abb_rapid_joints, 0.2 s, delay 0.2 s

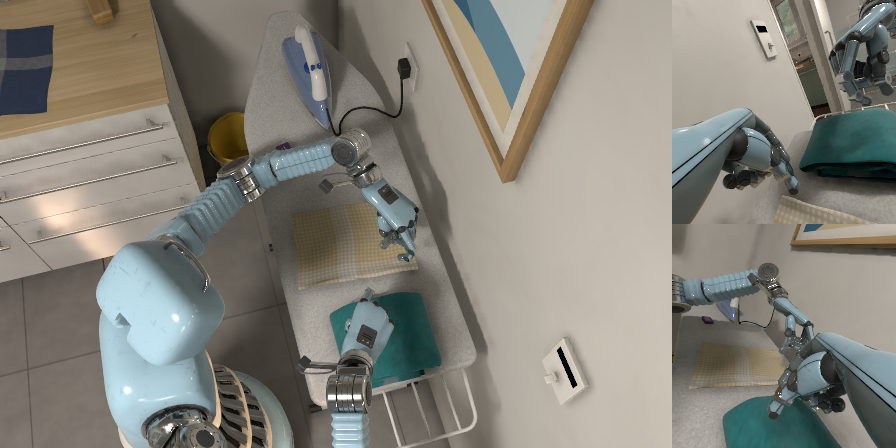R joints 60 65 -32 134 79 -54 37, 438 11 1017, -13 28 -95, 65 75 13, 11, tips 18 63 127, 16 111 127, 7 69 81, -9 63 70, -20 61 62. L joints 49 52 -6 93 98 -80 -18, 562 144 993, -16 -25 -95, -55 82 -13, 10, tips 17 -64 127, 16 -110 127, 6 -70 81, -10 -63 71, -20 -61 62. Torso joints 310. Camera 289 -427 2337, 11 44 -89, 97 -26 -1
T_ROB_R: MoveAbsJ [60.5,65.5,-32.1,133.5,78.7,-54.1,36.8], vmax, fine, tool0;
T_ROB_R: g_MoveTo 10.6;
T_ROB_R: Set_thumb [17.7,63.0,127.4];
T_ROB_R: Set_index [16.4,110.9,127.2];
T_ROB_R: Set_middle [6.9,69.3,81.2];
T_ROB_R: Set_ring [-9.1,62.9,70.3];
T_ROB_R: Set_little [-20.3,61.0,61.7];
T_ROB_L: MoveAbsJ [48.9,52.3,-5.6,92.9,98.0,-79.7,-18.1], vmax, fine, tool0;
T_ROB_L: g_MoveTo 9.6;
T_ROB_L: Set_thumb [16.9,-63.8,126.8];
T_ROB_L: Set_index [16.3,-110.1,127.3];
T_ROB_L: Set_middle [6.5,-69.8,81.2];
T_ROB_L: Set_ring [-9.5,-62.7,71.4];
T_ROB_L: Set_little [-20.5,-60.7,62.3];
Set_torso [309.8];

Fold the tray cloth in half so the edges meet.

T_ROB_R: MoveAbsJ [71.2,53.7,-40.4,130.1,78.8,-58.9,28.0], vmax, fine, tool0;
T_ROB_R: g_MoveTo 9.1;
T_ROB_R: Set_thumb [16.5,62.8,127.4];
T_ROB_R: Set_index [16.4,110.1,127.2];
T_ROB_R: Set_middle [6.6,69.0,80.0];
T_ROB_R: Set_ring [-10.2,62.7,70.7];
T_ROB_R: Set_little [-19.7,60.9,62.0];
T_ROB_L: MoveAbsJ [58.4,49.5,-10.3,79.3,100.7,-89.6,-38.0], vmax, fine, tool0;
T_ROB_L: g_MoveTo 7.3;
T_ROB_L: Set_thumb [16.2,-63.9,127.1];
T_ROB_L: Set_index [16.3,-109.9,127.2];
T_ROB_L: Set_middle [6.7,-68.4,80.9];
T_ROB_L: Set_ring [-9.2,-62.7,71.8];
T_ROB_L: Set_little [-20.5,-60.8,63.0];
